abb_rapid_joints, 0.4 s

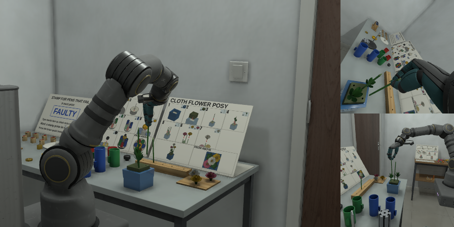R joints 64 33 83 99 4 42 -54, 506 124 229, 10 16 -98, 52 83 19, 0, tips 14 35 103, 14 48 105, 4 45 106. Torso joints 490. Base. Camera -529 -756 491, 79 59 -16, 61 -80 2
MoveAbsJ [63.9,33.1,82.6,99.3,4.1,41.6,-53.7], vmax, fine, tool0;
g_MoveTo 0.0;
Set_thumb [13.6,34.8,102.7];
Set_index [13.6,48.3,105.5];
Set_middle [3.7,45.4,105.8];
Set_torso [490.4];
Set_base [0.0,0.0,0.0];

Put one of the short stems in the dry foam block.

MoveAbsJ [66.4,34.8,83.7,104.3,4.1,39.3,-56.8], vmax, fine, tool0;
Set_thumb [13.4,36.4,102.1];
Set_index [13.4,47.5,105.5];
Set_middle [3.8,44.6,105.3];
Set_base [0.0,-0.1,0.0];
